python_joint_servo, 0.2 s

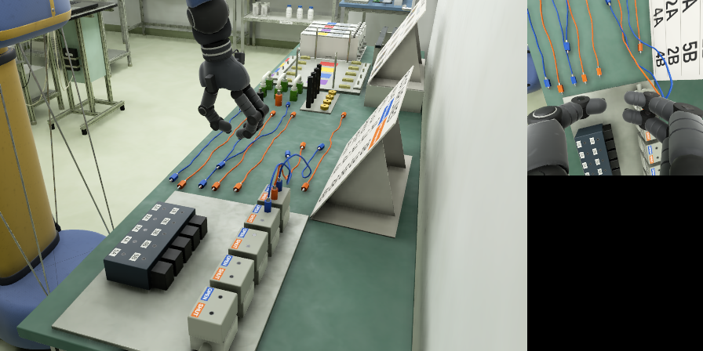R joints 82 47 -84 88 -77 -6 145, 880 -322 189, 16 14 -98, 95 -28 12, 24, tips 0 -24 158, 15 22 160, -15 23 160. Torso joints 850. Camera 1176 -1232 622, -22 84 -49, 97 26 2
arm.servo_j([1.430, 0.824, -1.472, 1.539, -1.348, -0.101, 2.531])
arm.gripper.move(0.024)
arm.move_thumb(0.000, -0.024, 0.158)
arm.move_index(0.015, 0.022, 0.160)
arm.move_middle(-0.015, 0.023, 0.160)
torso.move(0.850)

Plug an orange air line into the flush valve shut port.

arm.servo_j([1.553, 0.686, -1.671, 1.472, -1.416, -0.015, 2.505])
arm.move_thumb(0.000, -0.025, 0.159)
arm.move_index(0.015, 0.023, 0.160)
arm.move_middle(-0.015, 0.023, 0.161)
torso.move(0.839)
